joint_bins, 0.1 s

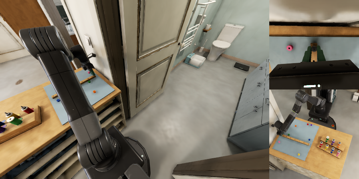R joints 16 48 64 -8 65 71, 626 -261 47, 1 -14 -99, -99 -10 1, 17. Torso joints 396. Base. Head -45 48. Camera -112 -57 576, 47 -47 -75, -71 -71 0

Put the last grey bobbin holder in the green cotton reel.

128 127 127 128 130 128 0 128 128 128 128 128 128
